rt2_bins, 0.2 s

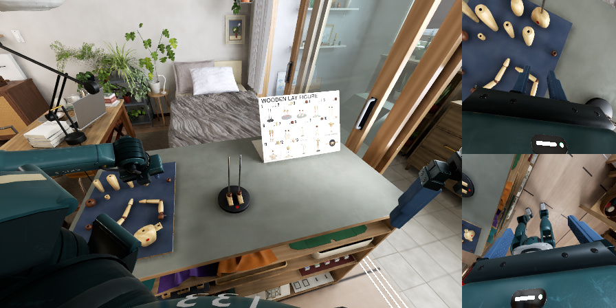R 326 -133 363, 0 0 -100, 0 -100 0, 110. L 325 504 129, 30 40 -87, 80 -60 1, 35. Base. Head 31 38. Camera 103 45 569, 67 41 -62, 52 -86 0

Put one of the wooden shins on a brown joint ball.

0 128 128 128 128 128 128 0 120 164 123 123 133 119 173 128 128 128 128 128
